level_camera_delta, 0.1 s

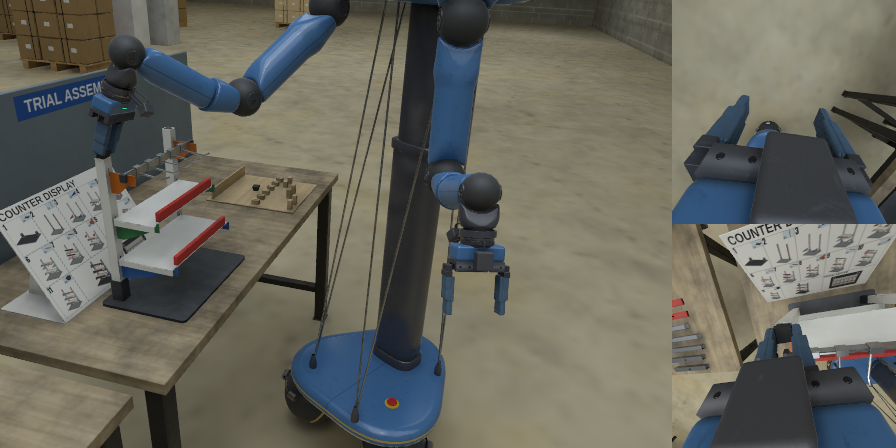R -512 385 1184, -33 94 -3, 26 12 96, 24. L 292 574 871, 1 94 -35, -100 -3 -9, 94. Base. Camera 1537, 2 42 91, 100 -4 0

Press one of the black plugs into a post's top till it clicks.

R499502499506500489476 L501500500 B500500500
